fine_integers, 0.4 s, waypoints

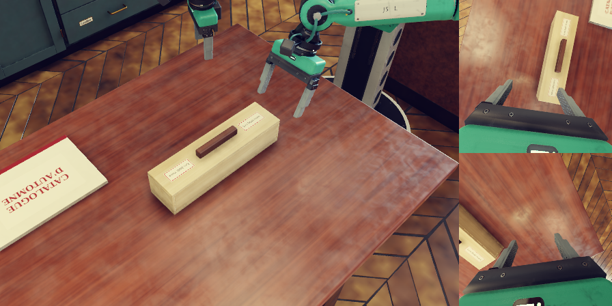R 584 -237 162, -1 0 -100, -60 -80 0, 79. L 681 52 198, 38 -8 -92, -16 -99 2, 96. Camera 1382 396 922, -53 -36 -76, -57 82 1
58372,-23704,16206,29779,-9924,-70,7915,68062,5232,19833,30197,-2445,6131,9565

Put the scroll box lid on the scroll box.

58365,-23698,16196,29776,-9922,-68,7915,65580,8807,20458,30434,-2191,5080,10173
